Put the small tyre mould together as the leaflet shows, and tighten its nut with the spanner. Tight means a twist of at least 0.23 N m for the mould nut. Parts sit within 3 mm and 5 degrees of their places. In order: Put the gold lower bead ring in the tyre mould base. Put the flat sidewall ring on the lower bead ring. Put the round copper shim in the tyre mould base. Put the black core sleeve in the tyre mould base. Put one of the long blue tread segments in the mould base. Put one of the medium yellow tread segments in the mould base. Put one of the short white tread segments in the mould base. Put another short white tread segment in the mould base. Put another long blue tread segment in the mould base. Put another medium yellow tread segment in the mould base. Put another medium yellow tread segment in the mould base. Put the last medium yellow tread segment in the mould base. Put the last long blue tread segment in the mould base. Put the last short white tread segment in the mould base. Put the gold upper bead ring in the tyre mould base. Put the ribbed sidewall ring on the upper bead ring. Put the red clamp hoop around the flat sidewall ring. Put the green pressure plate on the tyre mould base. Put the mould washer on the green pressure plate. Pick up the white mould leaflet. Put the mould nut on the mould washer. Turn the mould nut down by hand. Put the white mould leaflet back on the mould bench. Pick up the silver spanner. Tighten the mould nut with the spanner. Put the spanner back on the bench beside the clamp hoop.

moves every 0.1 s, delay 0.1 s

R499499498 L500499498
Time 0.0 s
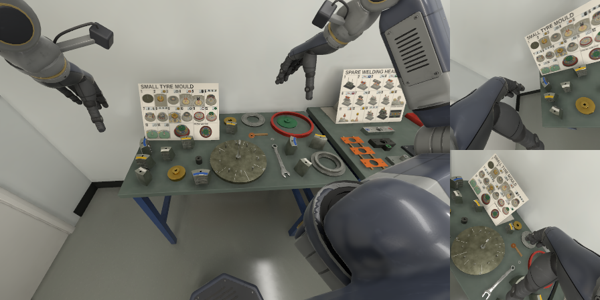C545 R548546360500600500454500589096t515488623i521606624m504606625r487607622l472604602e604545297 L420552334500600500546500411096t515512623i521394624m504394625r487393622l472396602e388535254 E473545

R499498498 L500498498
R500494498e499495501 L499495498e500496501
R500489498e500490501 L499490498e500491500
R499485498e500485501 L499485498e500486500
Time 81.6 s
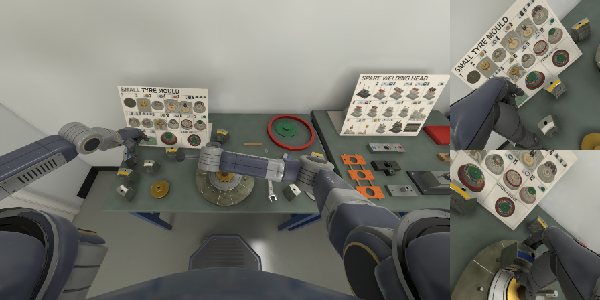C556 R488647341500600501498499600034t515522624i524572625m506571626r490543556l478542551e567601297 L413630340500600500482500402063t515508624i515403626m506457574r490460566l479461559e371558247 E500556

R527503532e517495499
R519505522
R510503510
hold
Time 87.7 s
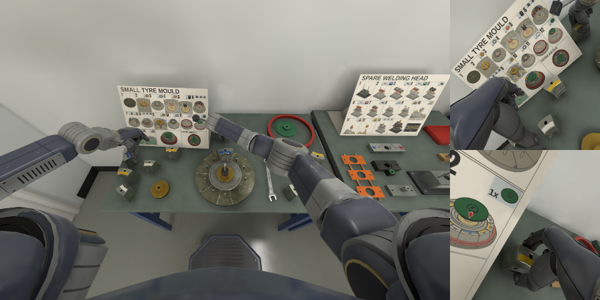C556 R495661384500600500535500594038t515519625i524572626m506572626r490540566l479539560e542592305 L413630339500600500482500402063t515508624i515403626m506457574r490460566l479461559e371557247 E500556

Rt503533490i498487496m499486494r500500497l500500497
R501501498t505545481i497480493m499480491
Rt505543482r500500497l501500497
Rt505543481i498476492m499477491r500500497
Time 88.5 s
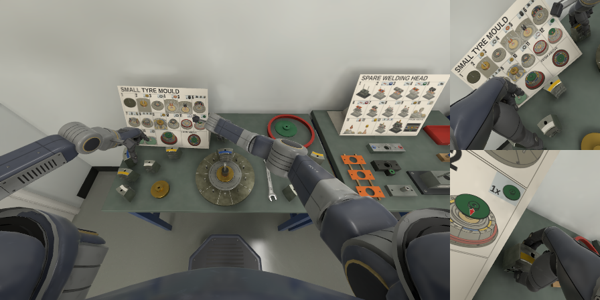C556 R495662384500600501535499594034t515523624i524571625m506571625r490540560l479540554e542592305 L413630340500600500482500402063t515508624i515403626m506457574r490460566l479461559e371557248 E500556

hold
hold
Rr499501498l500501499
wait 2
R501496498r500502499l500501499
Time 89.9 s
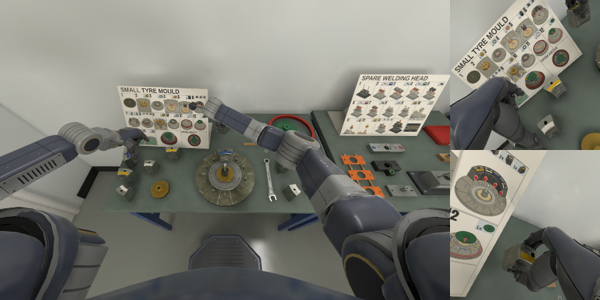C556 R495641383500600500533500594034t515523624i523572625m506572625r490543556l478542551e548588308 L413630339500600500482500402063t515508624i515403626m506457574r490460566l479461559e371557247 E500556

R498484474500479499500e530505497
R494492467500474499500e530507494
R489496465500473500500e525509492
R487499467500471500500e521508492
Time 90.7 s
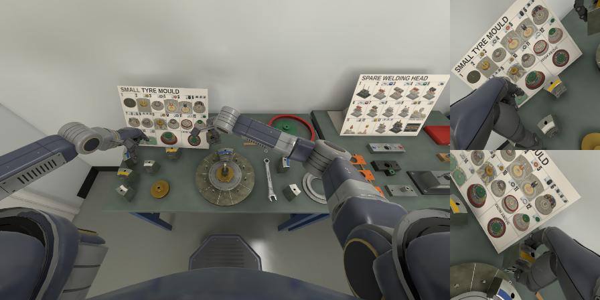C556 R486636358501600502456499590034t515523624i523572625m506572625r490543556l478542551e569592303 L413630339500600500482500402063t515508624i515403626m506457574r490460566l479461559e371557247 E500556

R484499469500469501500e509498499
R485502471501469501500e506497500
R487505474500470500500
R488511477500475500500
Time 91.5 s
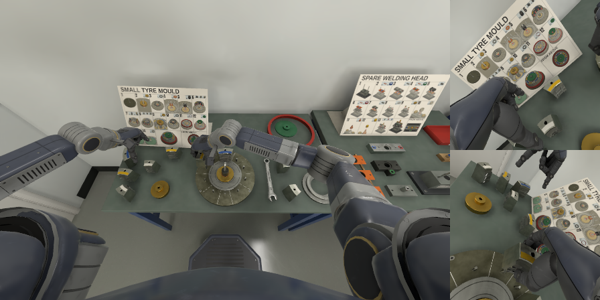C556 R474647338499600503408498538034t515523624i523572625m506572625r490543556l478542551e572595301 L413630339500600500482500402063t515508624i515403626m506457574r490460566l479461559e371557247 E500556

R500504498500500500500
R501498499t504542482m499476490
hold
R502498499500500501500
R507499497501499504500
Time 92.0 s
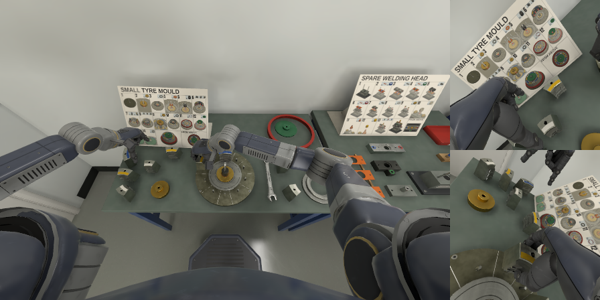C556 R473650338499600503408498538034t515523624i523572625m506572625r490543556l478542551e572596300 L413630339500600500482500402063t515508624i515403626m506457574r490460566l479461559e371557247 E500556

R511499495501499506500
R511499495501500505500
R509500496
R505503497
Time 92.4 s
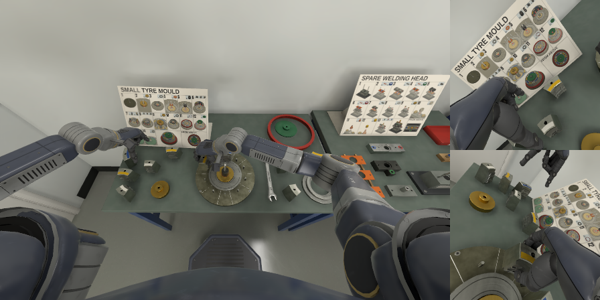C556 R477650337492600504408491537034t515523624i523572625m505572625r490543556l478542551e577599295 L413630339500600500482500402063t515508624i515403626m506457574r490460566l479461559e371557247 E500556

R502505499
R501508499
R501510498
R501509498
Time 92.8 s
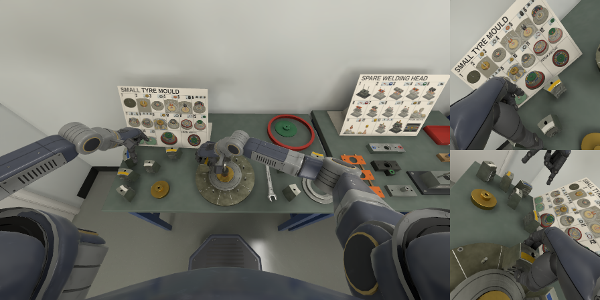C556 R478654336492600504408491537034t515523624i523572625m505572625r490543556l478542551e577601294 L413630340500600500482500402063t515508624i515403626m506457574r490460566l479461559e371557247 E500556

R502507499
R502504499
hold
hold
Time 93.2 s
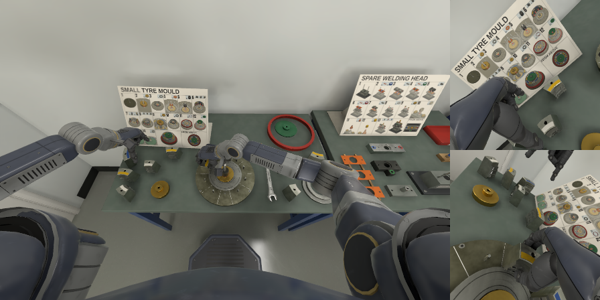C556 R478657336492600504408491537034t515523624i523572625m505572625r490543556l478542551e577602293 L413630340500600500482500402063t515508624i515403626m506457574r490460566l479461559e371557247 E500556

hold
R501499499t501523494i499487497m500487496
Rt500499500i500499500m500499500
Rt500499500i500502500m500501500
Rt500498500i500503500m500503500
Rt500498500i500503500m500503500
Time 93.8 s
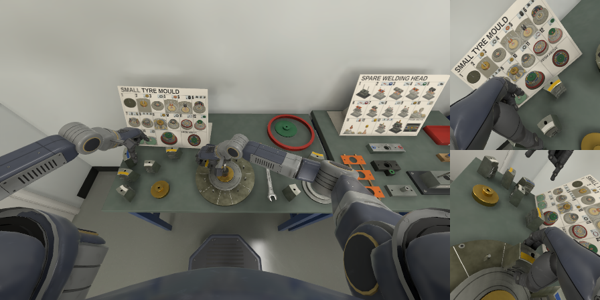C556 R478657337492600504408491537039t515520624i523574626m506574626r490543556l478542551e577602293 L413630340500600500482500402063t515508624i515403626m506457574r490460566l479461559e371557247 E500556

R501500498t500492500i500507500m500507500r500499502l500499501
Rt500485500i500514500m500514500r500496504l500500503
Rt500484500i500515500m500515500r500499505l500499503
Ri500509499m501509499r500499503l501498506
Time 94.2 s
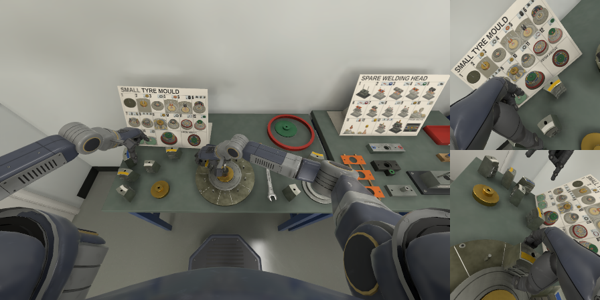C556 R478658336492600504408491537067t514506624i523588626m506588626r490541560l478541554e577602293 L413630340500600500482500402063t515508624i515403626m506457574r490460566l479461559e371558248 E500556

Rt501496500r500500502
Rr500500502l500500503
Rr500500502l500500502
Rr500500502
R501499499r500500502
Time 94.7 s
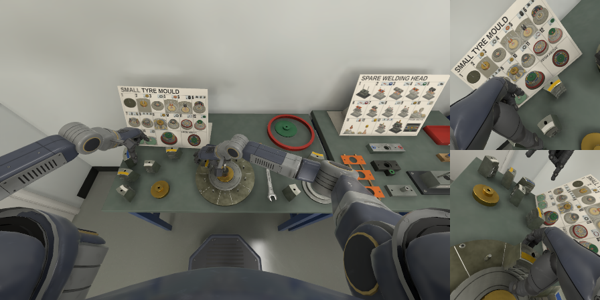C556 R478658336492600504408491537074t515502624i523591625m507591625r490541564l478539559e577602293 L413630340500600500482500402063t515508624i515403626m506457574r490460566l479461559e371558248 E500556

Rr500500502
R501498499r500500502
R501491499
R501480499e503490507
R501471499
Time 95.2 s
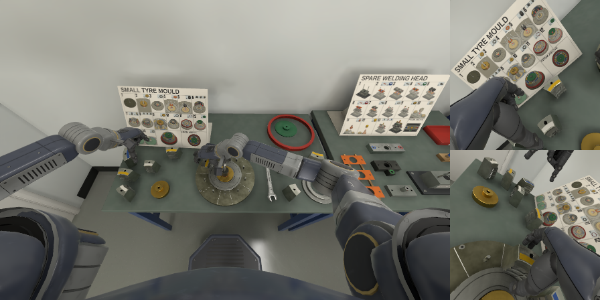C556 R478653336492600504408491537074t515502624i523591625m507591625r490541566l478539559e577600294 L413630340500600500482500402063t515508624i515403626m506457574r490460566l479461559e371558247 E500556

R502468499
R503468499
R506469497
R511470496500498500500
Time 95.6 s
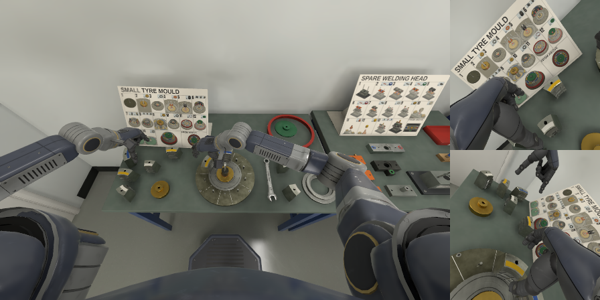C556 R478641336492600504408491537074t515502624i523591625m507591625r490541566l478539559e579597296 L413630340500600500482500402063t515508624i515403626m506457574r490460566l479461559e371558247 E500556

R518473494499496500500e516486502
R529477490499494499500
R542484486500489498500
R550491483499486499500
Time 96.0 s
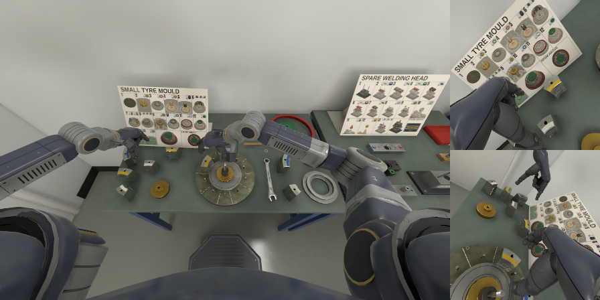C556 R489630333493600503405492530074t515502624i523591625m507591625r490541566l478539559e587591296 L413630340500600500482500402063t515508624i515403626m506457574r490460566l479461559e371557247 E500556

R554496482499486499500e535498470
R555499482499487498500e532497469
R555500482499487498500e528498468
R555501481499486498500e525498467
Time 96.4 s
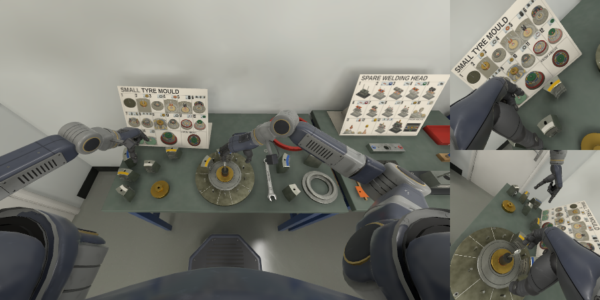C556 R512628325495600502401494510074t515502624i523591625m507591625r490541566l478539559e602590283 L413630340500600500482500402063t515508624i515403626m506457574r490460566l479461559e371557248 E500556

R555500482499486498500e522496467
R555500482499487498500e519494469
R555501482499487498500e517493470
R555501482499487498500e515492472
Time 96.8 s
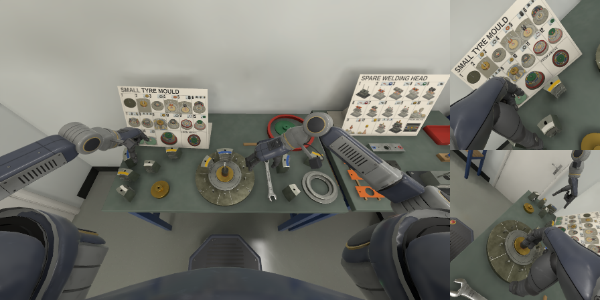C556 R536628318497600500401497490074t515502624i523591625m507591625r490541566l478539559e612589268 L413630340500600500482500402063t515508624i515403626m506457574r490460566l479461559e371557248 E500556

R555501482500487498500e513491474
R554505482500486498500e510492477
R551511483499485498500e507493481
R542521486499488498500e503498485
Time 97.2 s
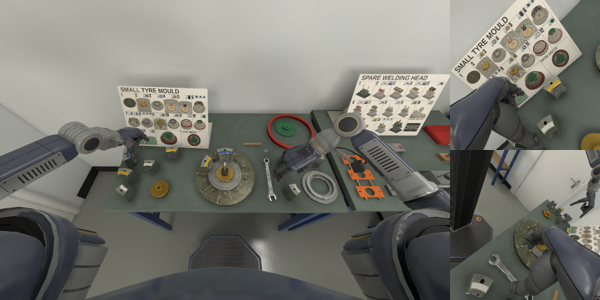C556 R560630310499600500405499469074t515502624i523591625m507591625r490541566l478539559e618586255 L413630340500600500482500402063t515508624i515403626m506457574r490460566l479461559e371557248 E500556

R530531490500494499500e499506488
R518535494500498499500e496510492
R508534497e495511497
R503525498
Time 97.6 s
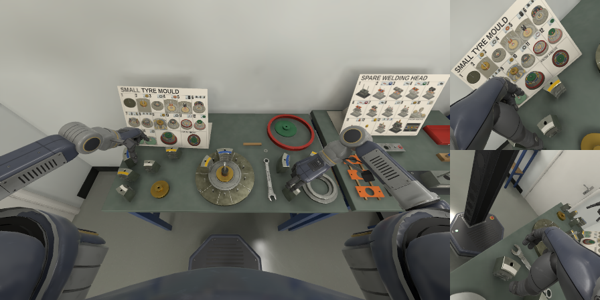C556 R571643306500600500408500461074t515502624i523591625m507591625r490541566l478539559e618588248 L413630340500600500482500402063t515508624i515403626m506457574r490460566l479461559e371558248 E500556

R501511499
hold
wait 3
R499499499
R499500499
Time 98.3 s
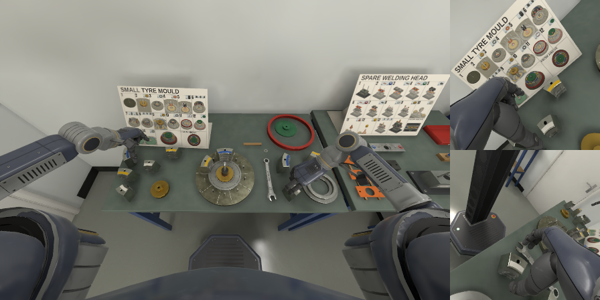C556 R572648306500600500408500462074t515502624i523591625m507591625r490541566l478539559e617590248 L413630340500600500482500402063t515508624i515403626m506457574r490460566l479461559e371557248 E500556

hold
hold
hold
R499510500500499500500t500509500i500490500m500491500
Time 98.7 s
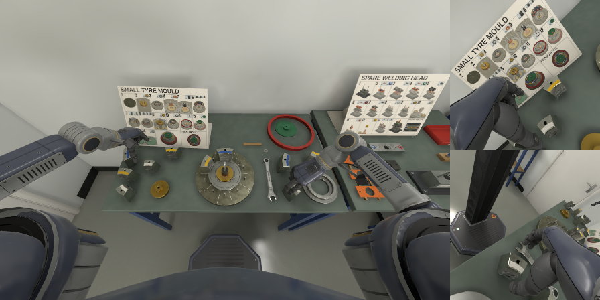C556 R572648306500600500408500462074t515502624i523591625m507591625r490541566l478539559e617590248 L413630340500600500482500402063t515508624i515403626m506457574r490460566l479461559e371557248 E500556

R499521501500498500500t500512500i500486500m500488500
R500525500t500512500i500487500m500488500
R500524499t500511500i500488500m500488500
R500519499t500510500i500489500m500488500
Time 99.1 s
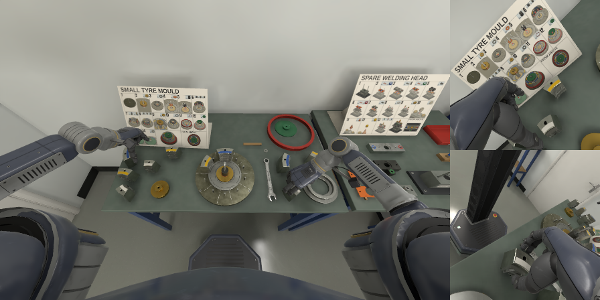C556 R571657307500600500408500460048t515515624i523577625m507578625r490541566l478539559e615593249 L413630340500600500482500402063t515508624i515403626m506457574r490460566l479461559e371557248 E500556

R500513499t500509500i500489500m500488500
R501506499t500505499i500498500m500498499
R502503499500500500500t502524494i499490497m499491496r500500498l501500498
Rt504540485i498483494m499484492r500500497
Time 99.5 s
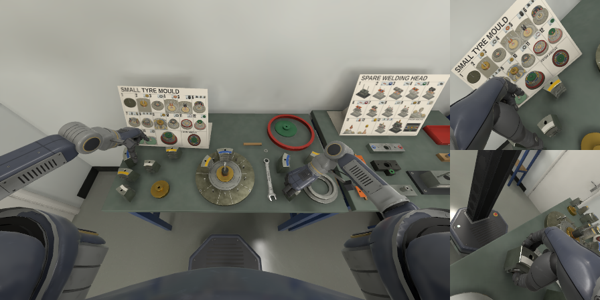C556 R571662307500600500408500460038t515518625i524571626m507571625r490541566l478539559e613596250 L413630340500600500482500402063t515508624i515403626m506457574r490460566l479461559e371557248 E500556

Rt505544482i497479493m499480492r500500497l501500497
Rt505543482i497476493m499478492r500500497
Rr500500497l500500498
Rr500500497l500500498
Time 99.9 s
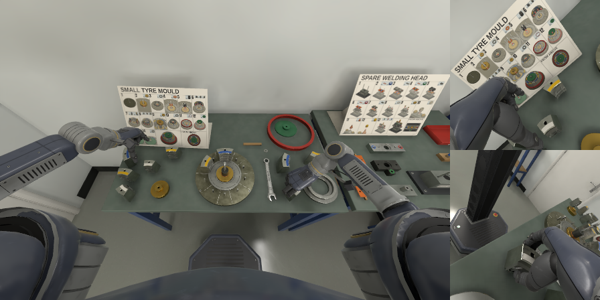C556 R571662307499600499408499460034t516522624i523571625m506571625r490541562l479539556e613596249 L413630340500600500482500402063t515508624i515403626m506457574r490460566l479461559e371557248 E500556

Rm499477491r500500497l500501498
hold
Rt504542482i498475492r500501497l500501498
hold
hold
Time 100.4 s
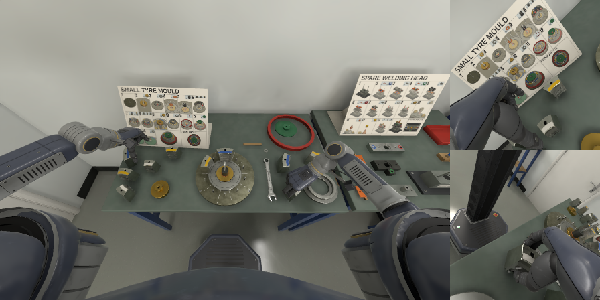C556 R571662307499600499408499460034t516522624i524571625m506571625r490541558l479541553e613596250 L413630340500600500482500402063t515508624i515403626m506457574r490460566l479461559e371557248 E500556

Ri496476492r499501499l500501499
hold
hold
R501497500e502496502
R500492500e504493502
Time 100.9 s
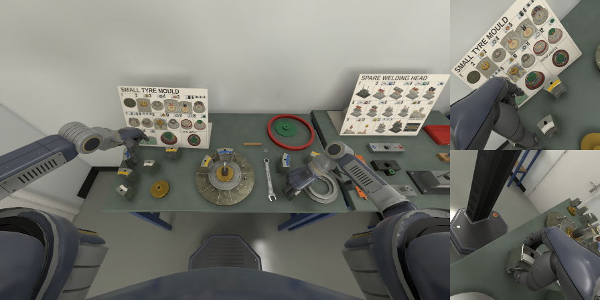C556 R571662307499600499408499460034t515522624i523571625m506571625r490542556l478542551e613596250 L413630340500600500482500402063t515508624i515403626m506457574r490460566l479461559e371557248 E500556

R496484502
R493479505500503500500
R488482508500514500500
R484489511500526500500
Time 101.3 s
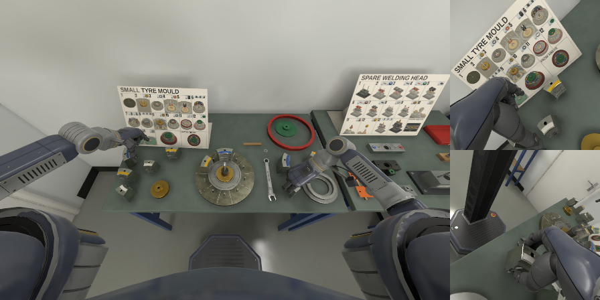C556 R569655308500600499407500464034t515522624i523571625m506571625r490542556l478542551e614593250 L413630340500600500482500402063t515508624i515403626m506457574r490460566l479461559e371557248 E500556

R480494514500531500500
R478495516500531500500e493511490
R476495518500531501500e493510492
R476496518500532501500e492511493
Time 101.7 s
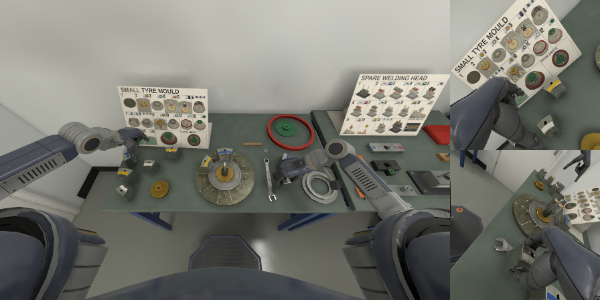C556 R560653316500600499401500510034t515522624i523571625m506571625r490542556l478542551e612598245 L413630340500600500482500402063t515508624i515403626m506457574r490460566l479461559e371557248 E500556

R476496518500532500500
R476495517501531500500
R476495517501531501500
R476495518501532501500
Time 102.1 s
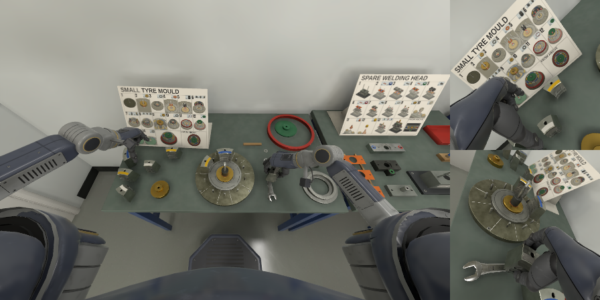C556 R548652325498600499420499560034t515522624i523571625m506571625r490542556l478542551e606605243 L413630340500600500482500402063t515508624i515403626m506457574r490460566l479461559e371557248 E500556

R475495518501532501500
R475495517501532500500
R476495518501531500500
R476495518501531500500
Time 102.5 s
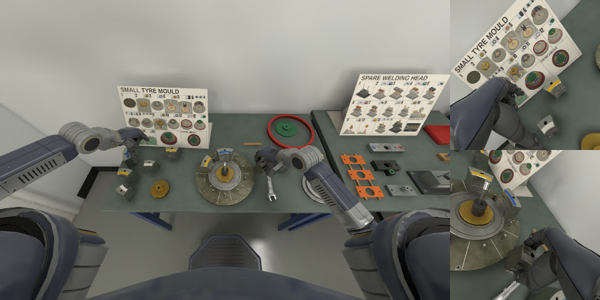C556 R538650333497600501453498588034t515522624i523571625m506571625r490542556l478542551e597613245 L413630340500600500482500402063t515508624i515403626m506457574r490460566l479461559e371557248 E500556

R476496517500532500500
R477497516500532500500e465513528
R478497516501531500500e477502537
R479497516501529499500e480496543
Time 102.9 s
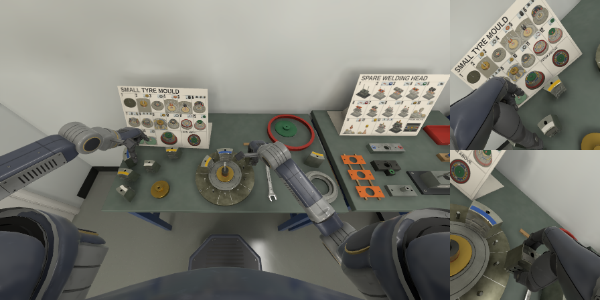C556 R528649341497600502499498600034t515522624i523571625m506571625r490542556l478542551e580622254 L413630340500600500482500402063t515508624i515403626m506457574r490460566l479461559e371557248 E500556

R479497516501530500500e478492547
R479497516501531500500
R482499514501525500500
R484503510501518500500
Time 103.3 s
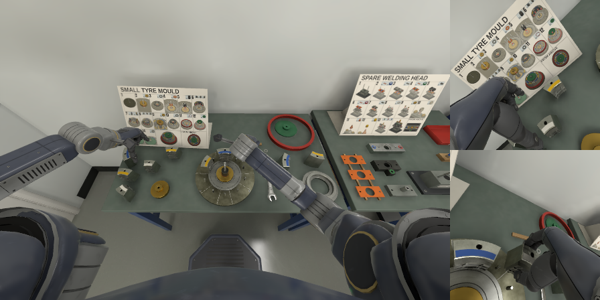C556 R518648348499600503543497590034t515522624i523571625m506571625r490542556l478542551e570619274 L413630340500600500482500402063t515508624i515403626m506457574r490460566l479461559e371557247 E500556

R491503505501510500500
hold
hold
hold
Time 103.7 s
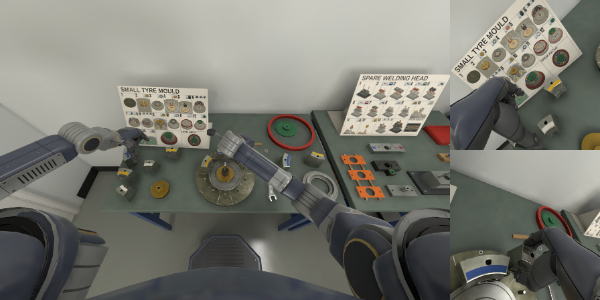C556 R515649351500600504554496584034t515522624i523571625m506571625r490542556l478542551e564617281 L413630340500600500482500402063t515508624i515403626m506457574r490460566l479461559e371557247 E500556

hold
hold
R496500494502502497500
R492501489504504495500
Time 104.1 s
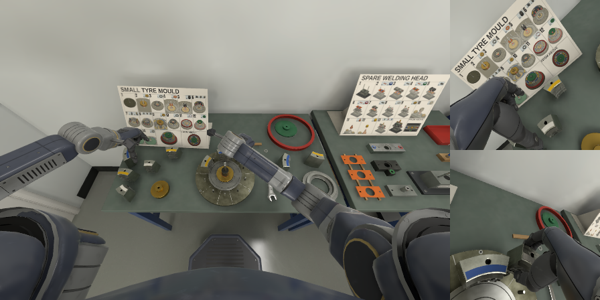C556 R515650350500600505555496584034t515522624i523571625m506571625r490542556l478542551e564617281 L413630340500600500482500402063t515508624i515403626m506457574r490460566l479461559e371557247 E500556

R491502488503503496500
R494502490502501497500
R497503494
R500505498500500500500
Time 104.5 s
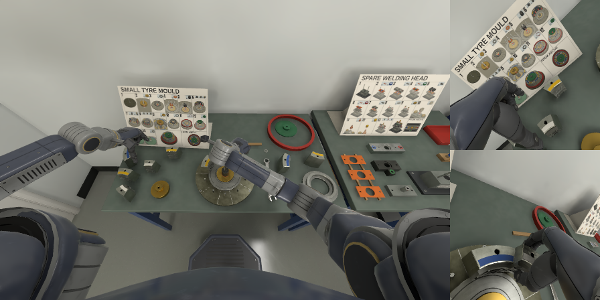C556 R512651346507599509557489582034t515522624i523571625m506571625r490542556l478542551e561617281 L413630340500600500482500402063t515508624i515403626m506457574r490460566l479461559e371557247 E500556

R501508499
R501511499
R500510499
R500508499
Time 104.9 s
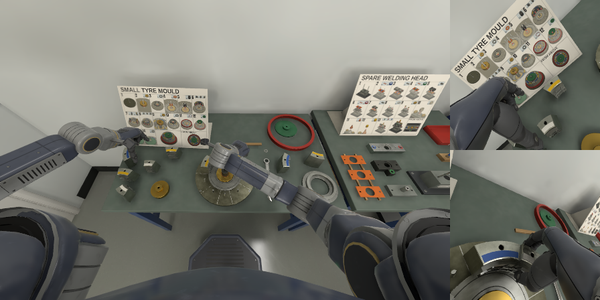C556 R512656346507599508557489581034t515522624i523571625m506571625r490542556l478542551e560618279 L413630340500600500482500402063t515508624i515403626m506457574r490460566l479461559e371557247 E500556

hold
R500500498
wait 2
Li501495499m500500501
Ri498475491r500501499l500500499 Lt500501500i503494499m499499512
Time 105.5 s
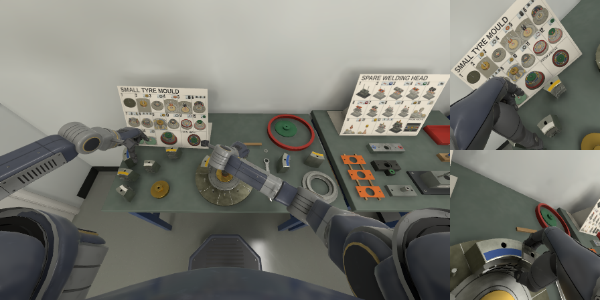C556 R512657346507599509557489581034t515523624i523571625m506571625r490542556l478542551e560619279 L413630340500600500482500402063t515508624i515403626m506457574r490460566l479461559e371557247 E500556

Lt500503499i506493498m499486535
Lt500504499i507495499m499463546
Li506495499m501443535
Lm501454515
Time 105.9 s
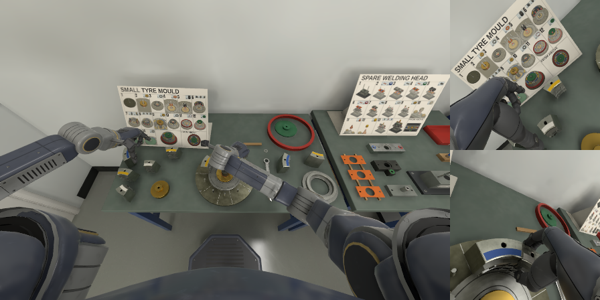C556 R512657346507599509557489581033t515522624i524571625m506571625r490543556l478542551e560619279 L413630340500600500482500402075t515510624i521398626m505442611r490460566l479461559e371557247 E500556

Lm501473502
hold
hold
R500500499t503522494i498487497m500488496 L499510497501497504500t500492501i500509500m500508499
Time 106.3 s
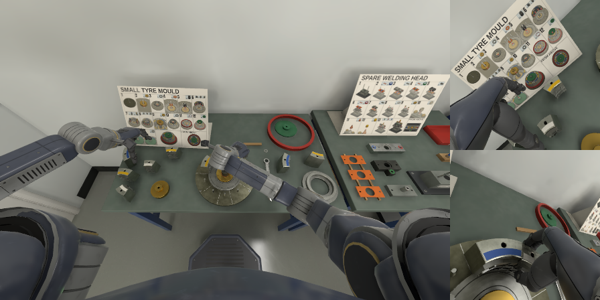C556 R512657346507599509557489581033t515522624i524571625m506571625r490543555l478542551e560619279 L413630340500600500482500402096t515512623i524396625m506394626r490460566l479461559e371557247 E500556

Rt500499500i500499500m500499500 L497522495501495509500t500489501i500512500m500512499
Rt500499500i500502500m500501500 L497529495501493513500t500492501i500511500m500511500
Rt500498500i500502500m500502500 L498532496502492515500t500495500i500504500
Rt500497500i500503500m500503500 L498528497502495510500i500502500m500501500e507529506
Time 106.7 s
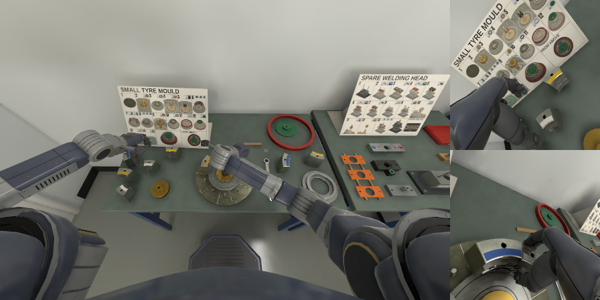C556 R512657347506599509557489581038t514520624i524573626m506573626r490543555l478542551e560619279 L411638338488599501489499401081t515502624i524407625m506405625r490460566l479461559e372565249 E500556

R501497498t501492500i500507500m500507500r500499502l500499501 L498522497t500493501i500504501m500502500r500500498l500500499e504515502
R501486498t501492500i500509499m500509499r500498506l501497503e502496507 L499513497t500498500i500501500m500501500r499500500l501500500e502508500
R503474499i500505499m500505499r500499504l500499504 Lt500494500i500502500m500503500r500500499l500500499
R509469499500499500500t500498500i500501500r500498504l501499503 Lt500500499i500499500m500501500r500500501l500500501
